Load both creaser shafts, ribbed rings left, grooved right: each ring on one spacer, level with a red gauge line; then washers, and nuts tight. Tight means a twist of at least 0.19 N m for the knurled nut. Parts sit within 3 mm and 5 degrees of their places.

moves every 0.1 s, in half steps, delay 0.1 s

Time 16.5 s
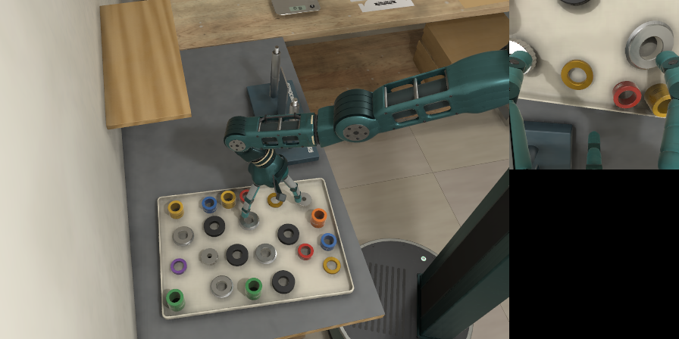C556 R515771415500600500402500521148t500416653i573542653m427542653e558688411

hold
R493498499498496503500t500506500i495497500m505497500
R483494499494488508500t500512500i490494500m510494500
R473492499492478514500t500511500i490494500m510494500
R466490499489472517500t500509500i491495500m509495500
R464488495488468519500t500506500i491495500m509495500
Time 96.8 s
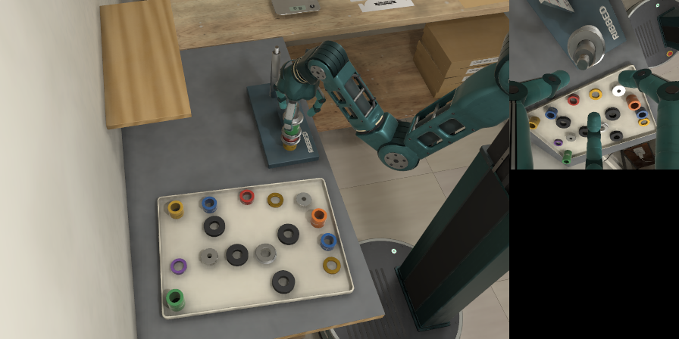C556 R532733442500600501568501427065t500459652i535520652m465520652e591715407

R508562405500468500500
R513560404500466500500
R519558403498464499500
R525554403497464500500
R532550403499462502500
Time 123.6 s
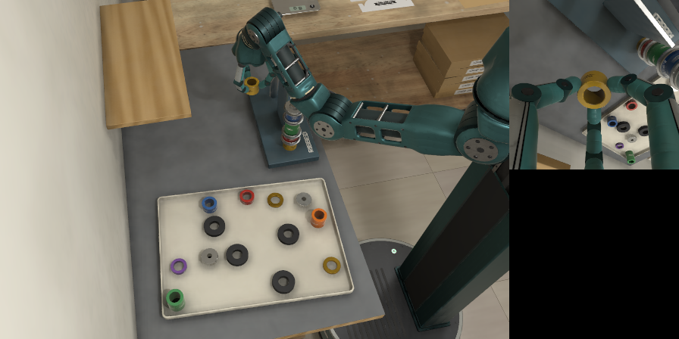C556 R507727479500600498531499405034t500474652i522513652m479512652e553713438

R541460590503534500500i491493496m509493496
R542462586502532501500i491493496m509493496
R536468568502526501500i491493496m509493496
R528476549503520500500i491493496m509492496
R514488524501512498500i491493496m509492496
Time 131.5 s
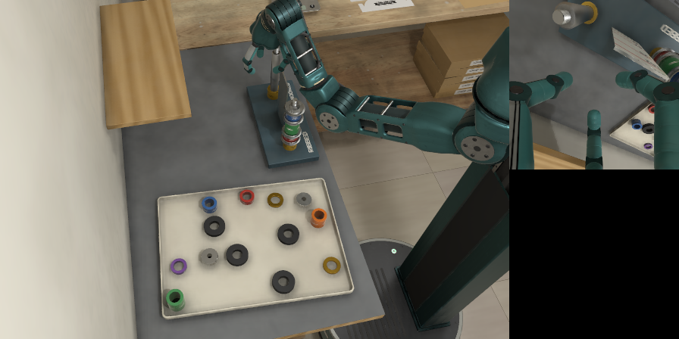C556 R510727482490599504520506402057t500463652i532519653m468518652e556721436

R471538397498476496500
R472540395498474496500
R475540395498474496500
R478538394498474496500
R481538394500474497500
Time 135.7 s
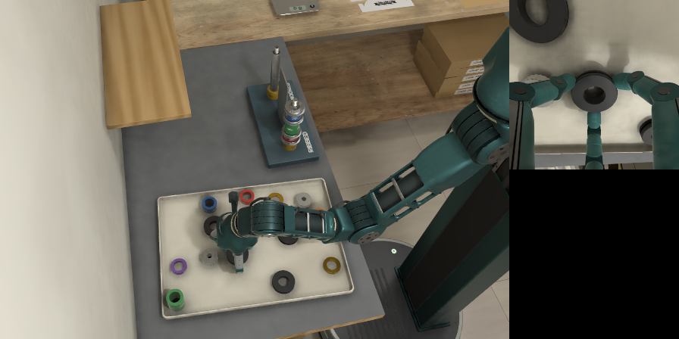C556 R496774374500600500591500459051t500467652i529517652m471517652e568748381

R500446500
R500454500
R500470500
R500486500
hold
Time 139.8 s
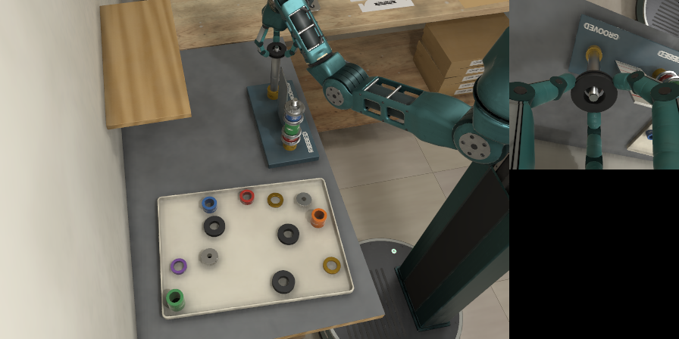C556 R522728506500600500500500400050t500467652i529517652m471517652e561708451

R500508500i491494497m509492497
R502514501i491494497m509492496
R503524500i491494497m509492496
R502532497i491494497m509492496
R502522497i491494497m509492497
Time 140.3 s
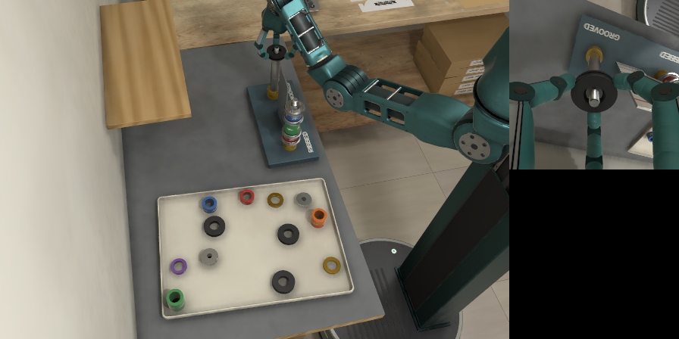C556 R523732507500600500500500400050t500467652i529517652m471517652e562712450

Ri491494497m509492497
Ri491494497m509492497
Ri491494497m509492497
Ri504502500
hold
hold
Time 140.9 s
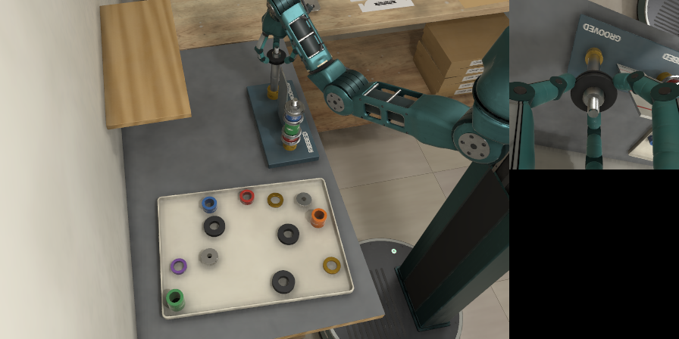C556 R523734507500600500500500400052t500466652i531518652m471517652e562713450

Ri504502500
Ri502501500
hold
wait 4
R501508498505500506500
R501516498509500515500
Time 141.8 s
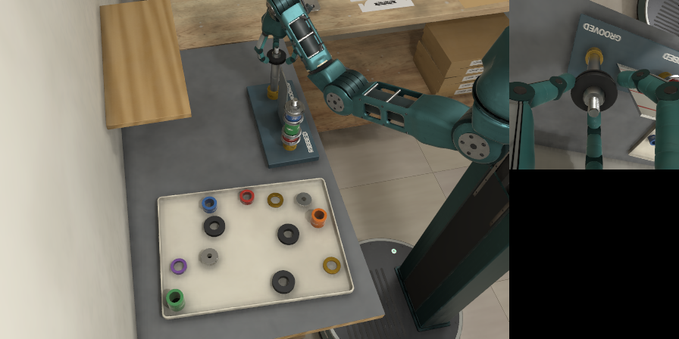C556 R522735507498600502500502400053t500467652i534520652m472516652e563714450

R504526498513500523500
R505530496516500528500
R506532495515500529500
R506532495515500529500
R505534496517500531500
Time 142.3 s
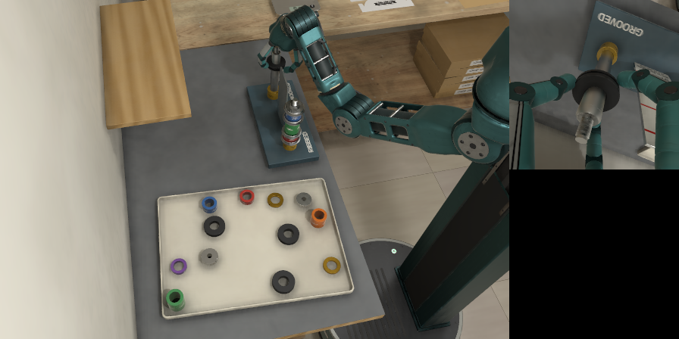C556 R522742507474595515498515401052t500467652i534520652m473515651e572732444

R505536496518500529500
R505542496516500528500
R504554498515500527500
R504570498509500517500
R504578498505500509500
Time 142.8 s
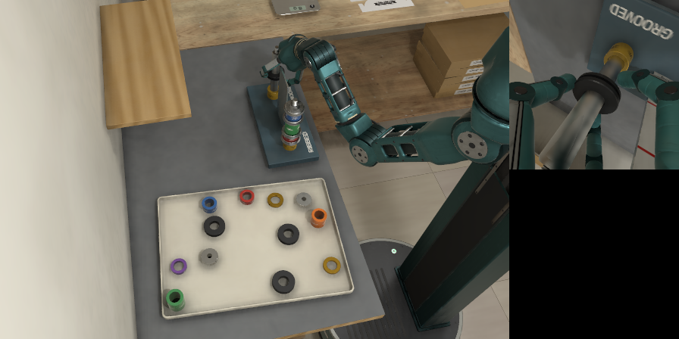C556 R522755507453584527494527404052t500467652i534520652m473515651e584748433

R504568498
R504546498
R504524498
hold
hold
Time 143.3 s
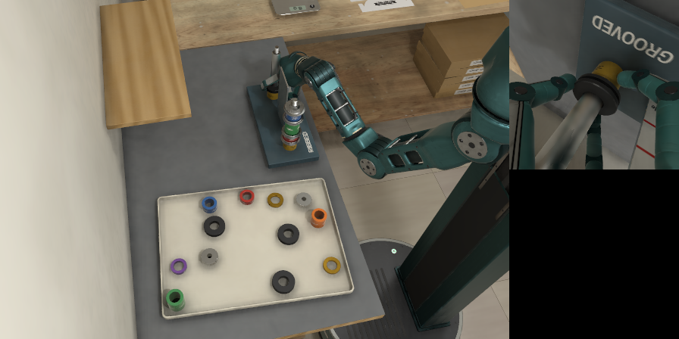C556 R522765507451583528493528404052t500467652i534520652m473515651e588752429

hold
R503500500t500503499m504498499
R504494498t500499500m501500500
R507470498i501501500m499500500
R507442498t500499500i502501500m499501500
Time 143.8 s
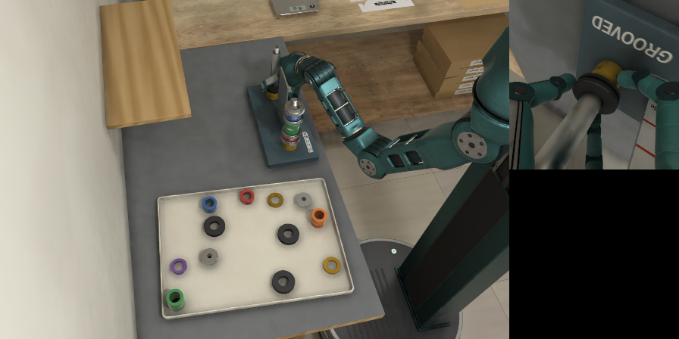C556 R522763507451583528493528404054t500466652i534520652m472516652e587751430

R504412501500502497500t500498500i503502500m498501500
R498392503498502496500t500496500i501501500m496502500
R492386507494500488500t500490500i507504500m490506500
R490386510490500480500t500489500i507504500m489506500
R492388501487498477500t500491500i504503500m491505500
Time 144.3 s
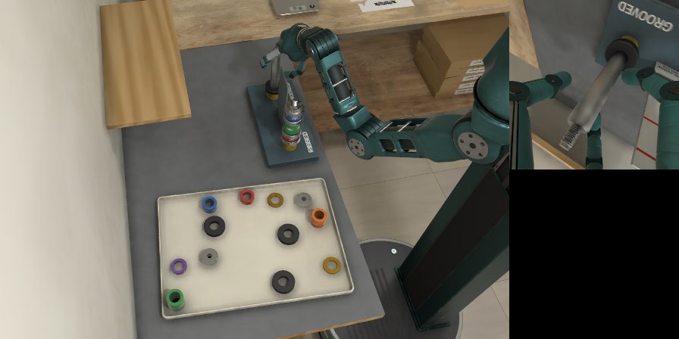C556 R522736508459588525494525403072t500457652i542524652m464521652e576737442

R493398487487496477500i501500500
R483426469487488475500i498499500
R471458452488480473500
R460488441488474473500
R454508432491472475500
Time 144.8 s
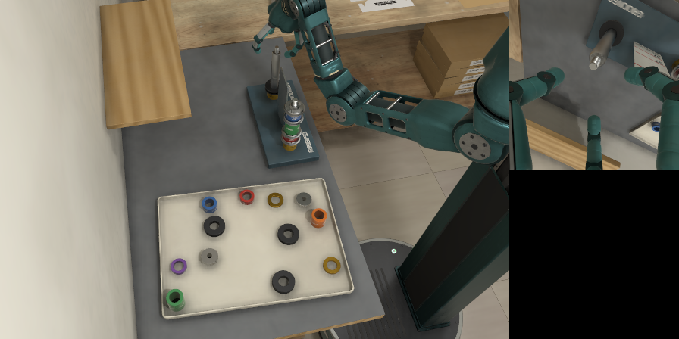C556 R518720500476596512509515402078t500452652i542524652m460523652e564719448

R452524425494470478500
R452534418495466481500
R454542409495464484500
R458548404497464488500
R464554406499466492500
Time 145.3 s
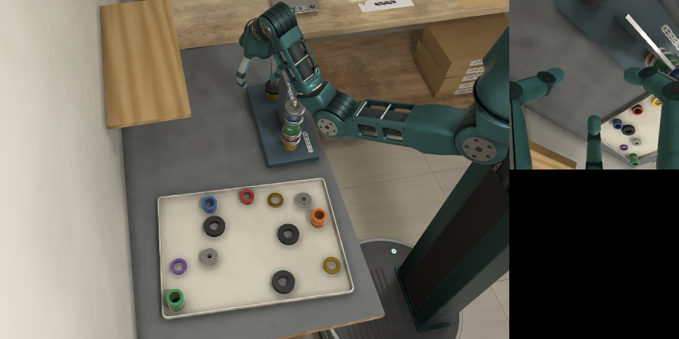C556 R505730475494600502544505410078t500452652i541524652m460523652e554721434

R468556407498466493500
R472556405498468493500
R479556403499468494500
R485558402500466497500
R491558404500468497500
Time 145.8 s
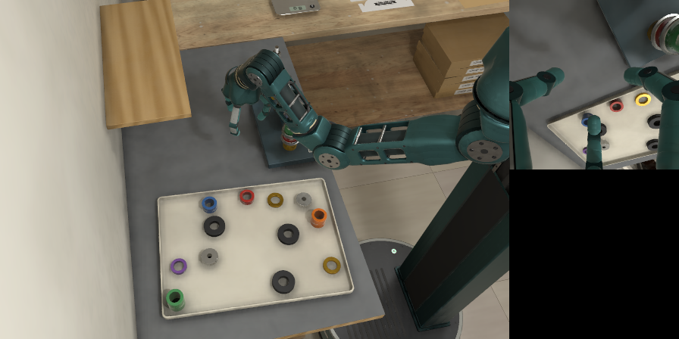C556 R499743452499600501567501426078t500452652i541524652m459523652e555730422

R498558405500468497500
R503558404498468499500
R510558402498468499500
R515554405500468500500
R517544422499474502500
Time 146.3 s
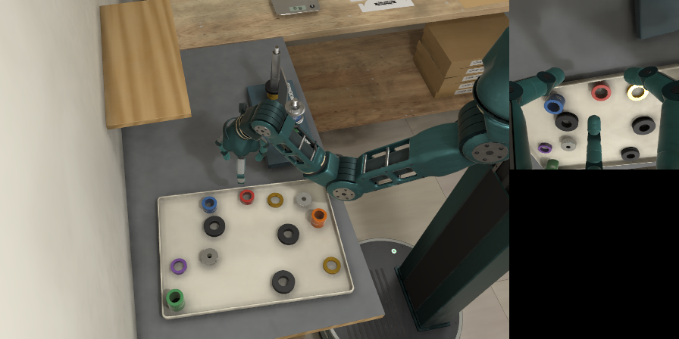C556 R500760423500600501587500452078t500452652i541524652m459523652e564745405

R517532442499482502500
R510516470497490500500
hold
hold
hold
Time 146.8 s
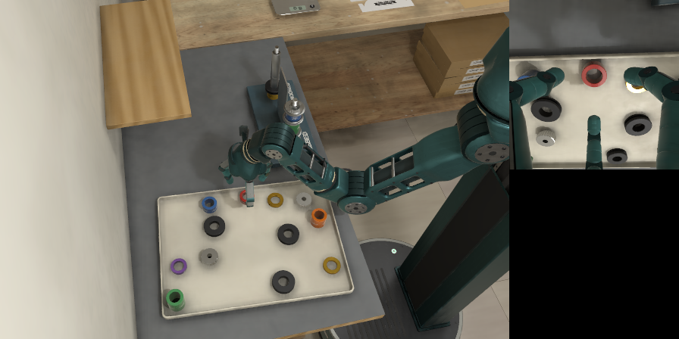C556 R502764416500600500591500460078t500452652i541524652m459523652e568749401

R501516498t500503500i498499500m502499501
R502534497t500508500i493496500m507496501
R501542498t500512500i490494500m510494500
R500542500t500512500i490494500m510494500
R500540500t500501500i498499500m502499500
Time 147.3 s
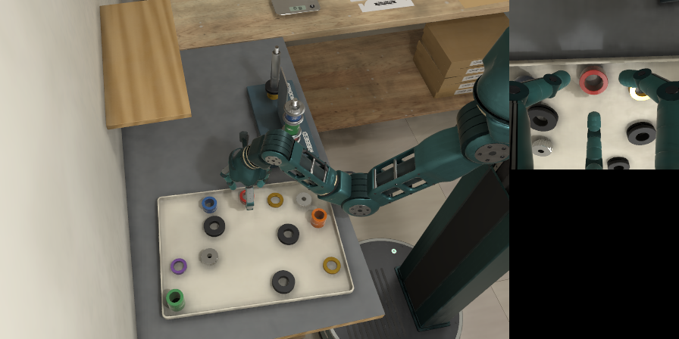C556 R502772415500600500591500460057t500464652i533519653m468518652e572752401

R500534500t500504499i494496498m507496498
R500520500t500504500i496498500m504498500
Rt500503499i497498499m503498499
Rt500505499i494496499m506497499
Rt500499500i500500501m500500501
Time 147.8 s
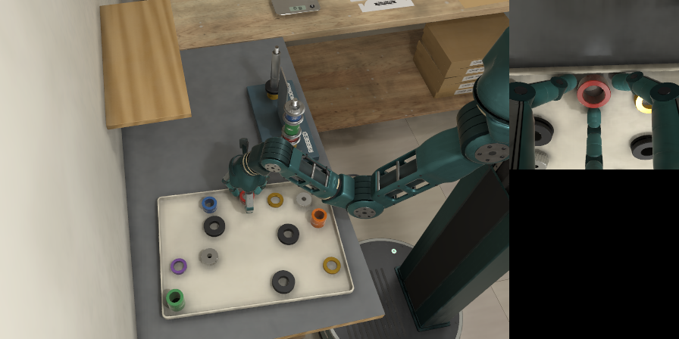C556 R502777415500600500591500459046t500468651i527516651m474515651e574753400

Rt500502500i497498500m503498500
Rt500502501i499499501m501499501
Rt500508501i493496500m507496500
Rt500510501i492496501m503498501
Rt500501500i499499500m504498500
Rt500502498i497498498m504498498
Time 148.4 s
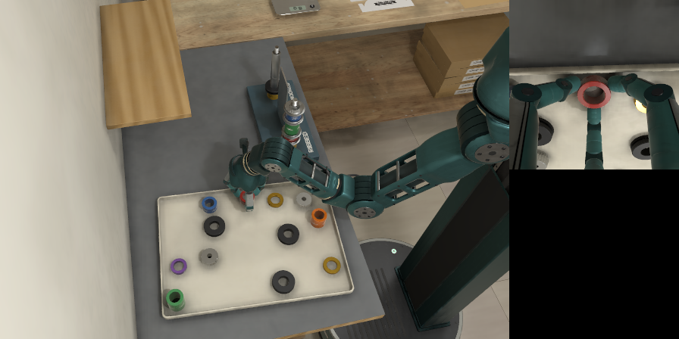C556 R502777415500600500591500459036t500474654i523513653m477513653e574753400

Rt500505497i493496496m509495496
Rt500508497i490494495m510494495
R500498500t500506498i492496497m507496497
R500488500m507496497
R500476500
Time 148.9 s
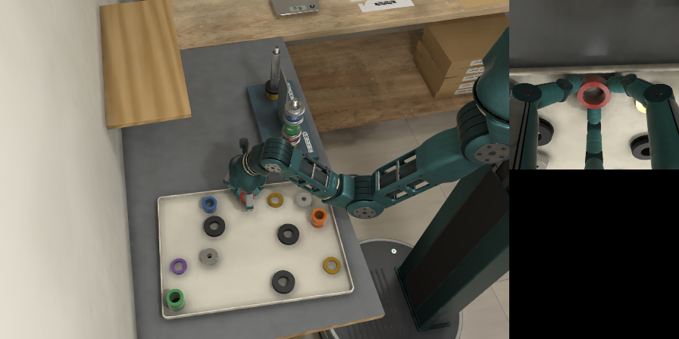C556 R502777415500600500591500459035t500474652i522513652m479512652e574753400

R498458499
R500446497
R501450498
R501462498501500498500
R500478500
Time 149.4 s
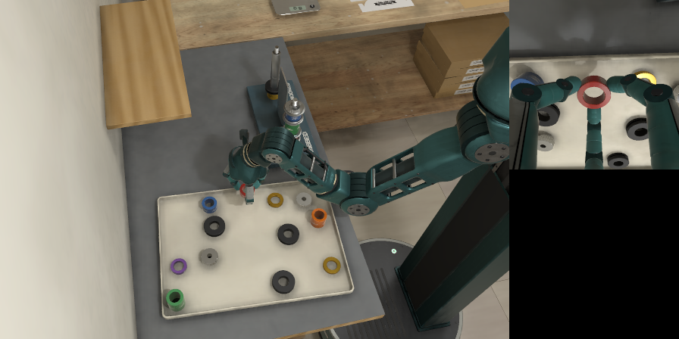C556 R502766415500600500591500459035t500474652i522513652m478512652e569749401

hold
hold
hold
R496488525500510500500
R491472554500520500500
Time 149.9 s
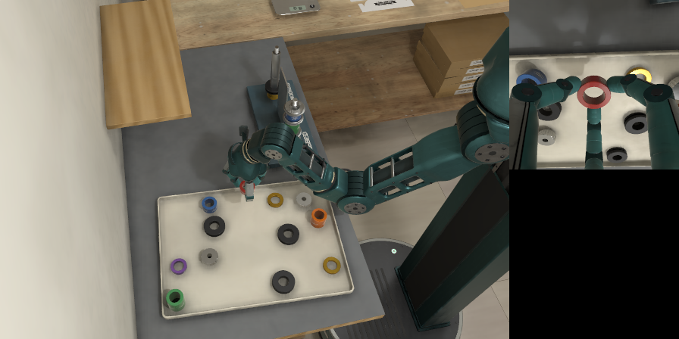C556 R502763417500600500590500457035t500474652i522513652m478512652e567748402

R487458579500528500500
R488452594500534500500
R493448601500536500500
R497446602500536500500
R503444598500534500500
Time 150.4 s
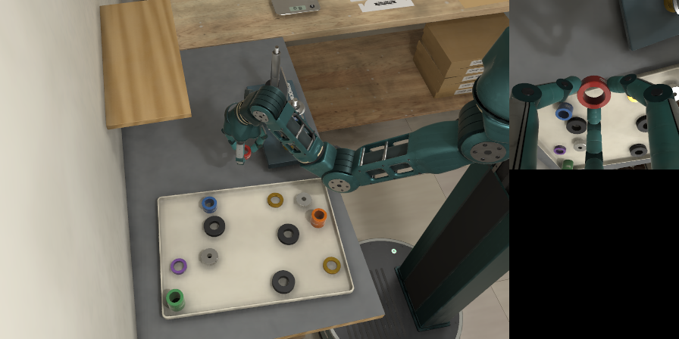C556 R499750441500600500573499432035t500474652i522513652m478512652e558737414

R507444599502536501500
R511444600502536501500
R515446598500534500500
R521444597500534500500
R525444598500534500500
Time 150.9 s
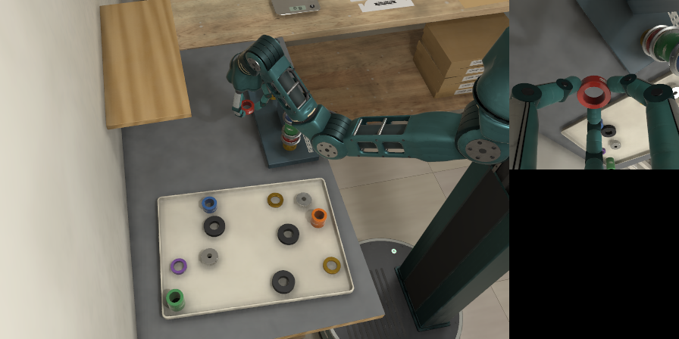C556 R503736468500600499548499412035t500474652i522513652m478512652e553723430

R531446594503534500500
R536446594503534500500
R541448590502534501500
R545452588500532500500
R549460584501530498500
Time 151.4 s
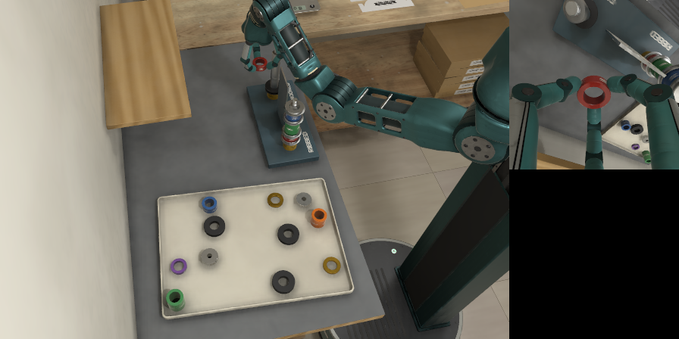C556 R513722493500600499518499402035t500474652i522513652m478512652e555707445

R546474574503528500500
R539502558502522501500
R531526539502516501500
R518544519
R506546505
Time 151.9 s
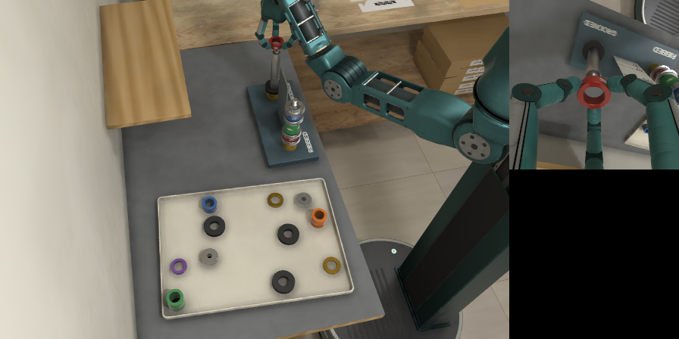C556 R522722506500600500500500400035t500474652i522513652m478512652e559704452

R500530500
R498510499
hold
R501500498
hold
Rt500507498i492496497m509495496
R500500500t500508497i490495496m510494495
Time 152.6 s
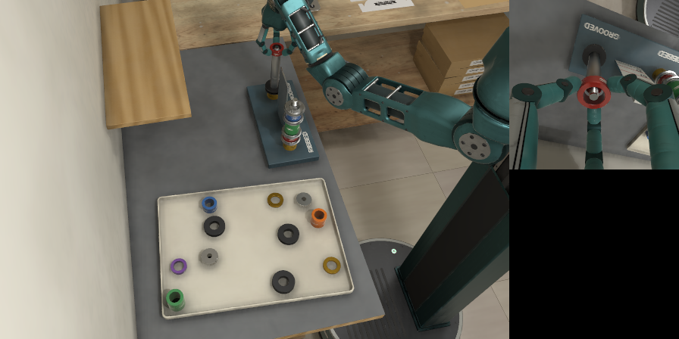C556 R522728506500600500500500400035t500474652i522513652m478512652e561708451

R500502500
R502508501
R503514500m510494496
R503524500
R504530498
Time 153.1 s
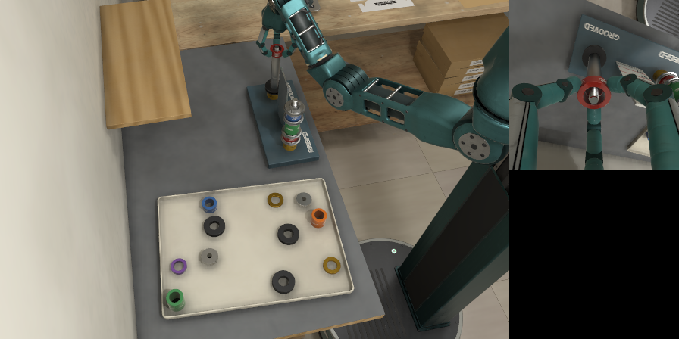C556 R523730507500600500500500400034t500474652i522513652m479512652e561711450

R504522498
Rt500508497i490495496m511493495
Rt500509496i488494495m513492494
Rt500511496i487493495m514492494
Ri504502500m515491493
Ri507504502
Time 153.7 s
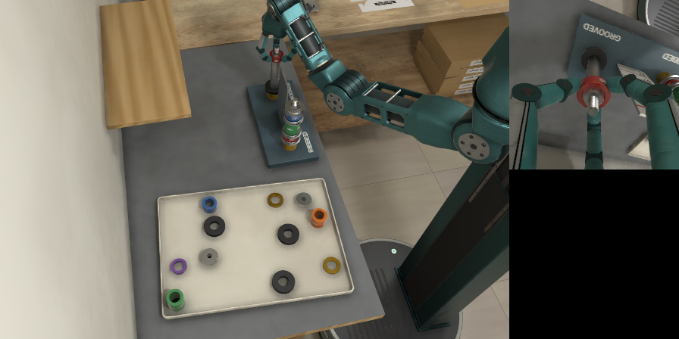C556 R523734506499600500500500400034t500474652i522513652m479512652e562713450

Ri508504502
Rt500511496i508504502
Ri506503501
Ri505503500
Ri505503500
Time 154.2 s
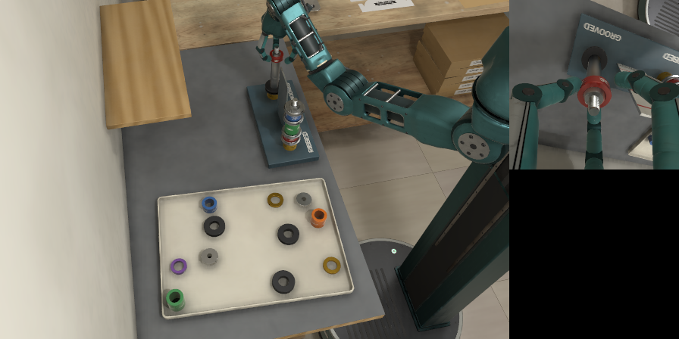C556 R522734507499600500500500400041t500475652i532519654m479512652e562713450

Ri505503499
hold
hold
hold
Ri506504500
Ri507504500
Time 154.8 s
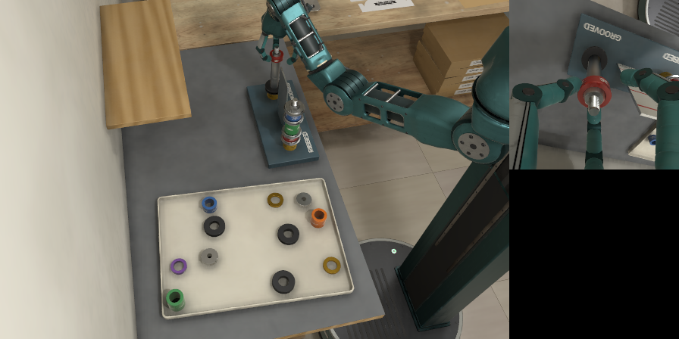C556 R522734507499600500500500400046t500475652i538522653m479512652e562713450

Ri507504500
Ri507504500
Ri506504499
Ri505503499
hold
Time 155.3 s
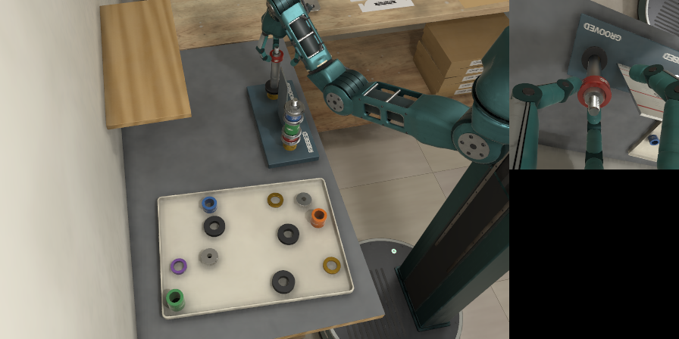C556 R522734507499600500500500400054t500475652i549528653m479512652e562713450

hold
hold
R504508498504500505500
R504516498509500515500
R505524496511500521500
R507528498513500525500
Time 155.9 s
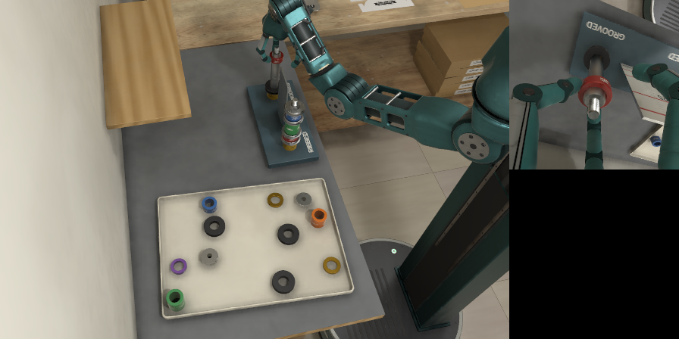C556 R522736507492600505500505400054t500475652i550529652m480512651e565720448

R507532498516500528500
R507532498516502528500
R507532498516500528500
R507534498515500529500
R507540498515500529500
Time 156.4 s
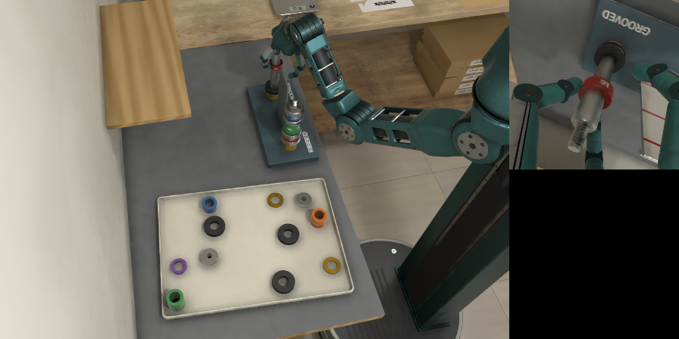C556 R522744507468593519497519402053t500476652i550529652m480511651e576738441

R507546498515500527500
R507562498511500519500
R507572498507500511500
R507562498
R505544496
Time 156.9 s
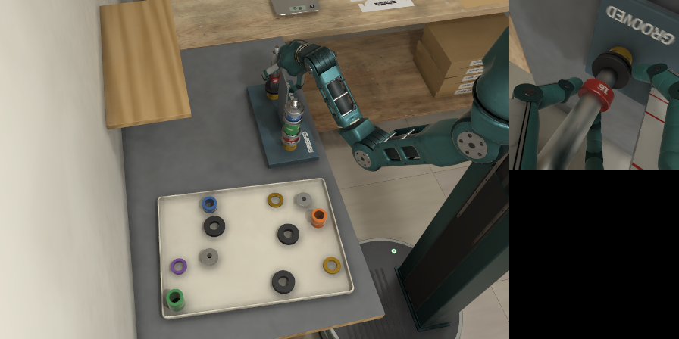C556 R522758507452583527493528404053t500476652i550529652m481511651e586750431

R505524496
hold
hold
hold
R506500499t500505498m507496497
R507494498t500501500m501500500
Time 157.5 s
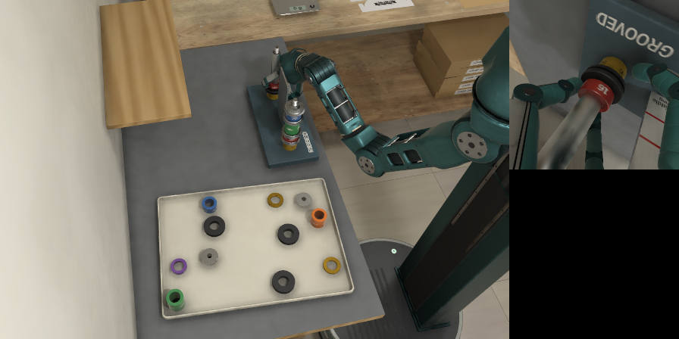C556 R522762507452583527493528404053t500476652i550529652m480511651e587751430

R508470496t500499500i501501500m499500500
R508442496t500499500i502501500m499500500
R502416504498502493500t500498499i503502500m499500499
R495406514492502484500t500498499i503502500m499500499
R488408519487500475500t500487500i507504500m489506499
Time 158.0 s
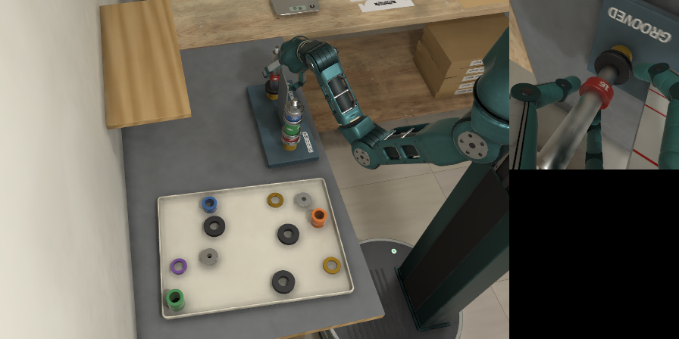C556 R523747508457586526494526404059t500472652i553530652m477513652e580743437

R488414516483500469500t500481501i508505500m482510501
R492408507481500465500i505503500
R496406492482498468500i501500500
R489422469485494473500i498499500
R479450446487486480500i497498500
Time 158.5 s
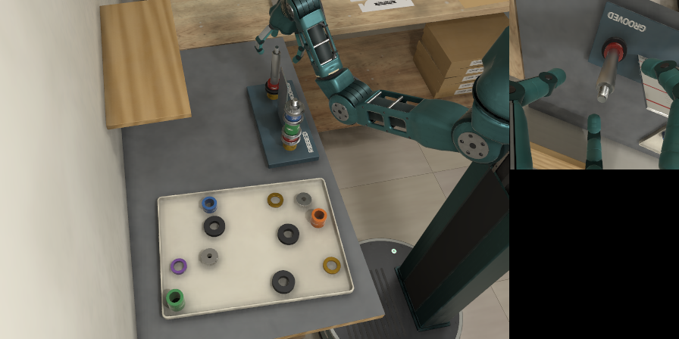C556 R521724507482598511501511401090t500454653i558534653m460523653e564716450

R466482420493478487500i496498500
R457508406496472489500i496497500
R457526399499470492500i496497500
R460532395499468494500i496497500
R466536397498468496500i496498500
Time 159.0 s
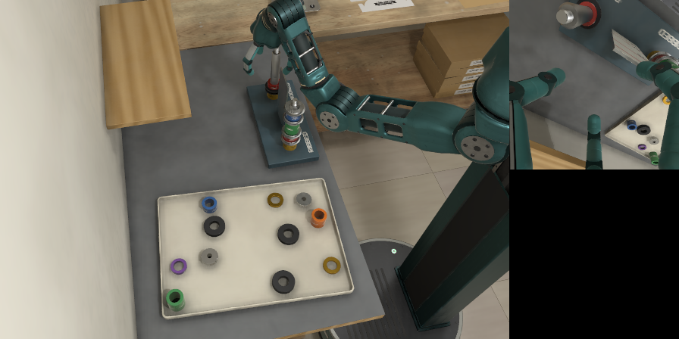C556 R511726482490599504526507404086t500454653i553530652m460523653e556720438

R471536397498468496500i496498500
R477538396500468497500i496497500
R482540393501468496500i495497500
R489542393499468494500i495497500
R496540394498468496500i496498500
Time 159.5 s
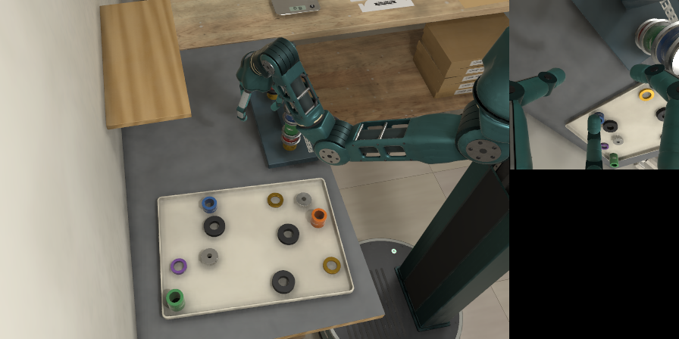C556 R505736453493600502554506416081t500454653i546527652m460523653e556732421

R504540394500466497500i496498500
R509540393500466497500i496498500
R515542395501466496500i496498500
R520544396501466496500
R527544397498468496500
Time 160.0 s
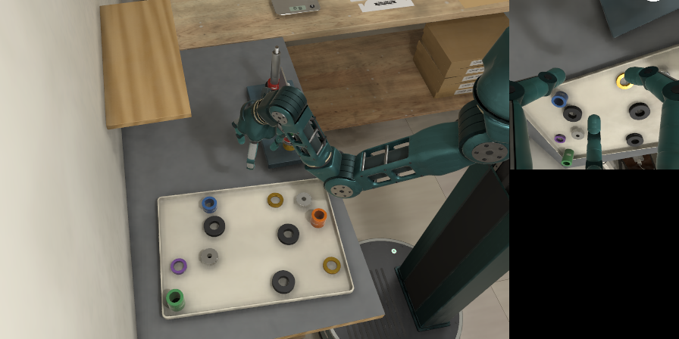C556 R508747425496600502578504437077t500453653i541524652m460523653e562744405

R533542399498466496500
R541540405500466497500
R548542406500466497500
R554542410498466496500
R559540417498468496500
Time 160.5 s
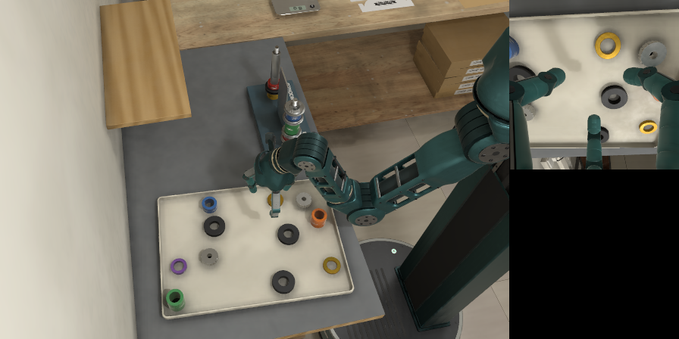C556 R520759399498600501593502464076t500453653i541523652m460523653e576755393

R553532435500474497500
R541522453500480497500
R523512477498488499500
R508506493498496499500
hold
